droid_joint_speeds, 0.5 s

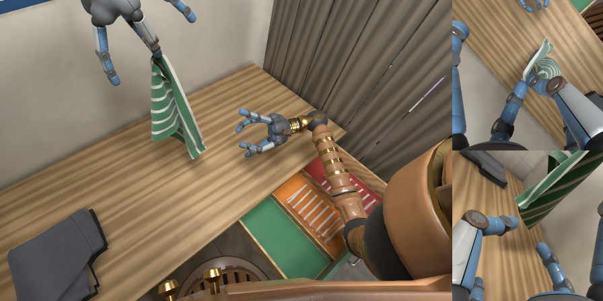R joints 89 24 -81 96 106 -91 9, 566 -204 1064, 10 99 -14, 100 -10 0, 48, tips 0 -33 179, 140 0 163, 0 35 179, -140 0 162. L joints 34 94 -64 110 100 -96 103, 613 21 1434, 11 -27 -96, -91 -41 1, 0, tips 0 10 181, 116 0 177, 4 -9 181, -115 0 177. Torso joints 508. Base. Head -15 57. Camera 104 -19 1739, 52 -14 -84, -26 -97 0

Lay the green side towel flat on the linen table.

[-0.73, 0.30, 0.15, -0.41, 0.30, -0.06, -0.25, 0.76, 0.000, 0.000, 0.000, 0.011, 0.000, -0.008, 0.000, 0.000, 0.000, -0.009, 0.000, -0.005, 0.00, 0.00, 0.00, 0.01, 0.00, 0.00, 0.01, 1.00, 0.000, 0.000, 0.000, 0.000, 0.000, 0.000, 0.000, 0.000, 0.000, 0.000, 0.000, 0.000, -0.001, 0.000, 0.000, 0.000, 0.00, 0.00]
